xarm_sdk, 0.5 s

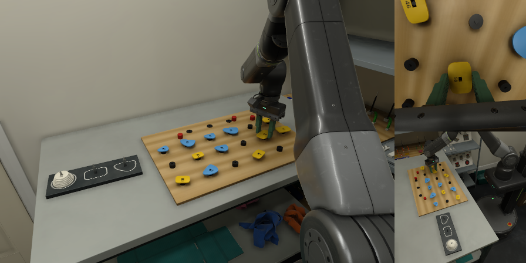R 605 -259 37, 0 0 -100, 92 40 0, 38. Base. Camera -32 250 519, 80 -31 -52, -37 -93 -2
arm.set_servo_cartesian([605.3, -258.5, 37.4, -179.8, -0.1, 113.5])
arm.set_gripper_position(293)
base.move(0.0, 0.0, 0.0)

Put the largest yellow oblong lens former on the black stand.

arm.set_servo_cartesian([606.0, -242.0, 72.3, -179.9, -0.1, 113.6])
arm.set_gripper_position(254)
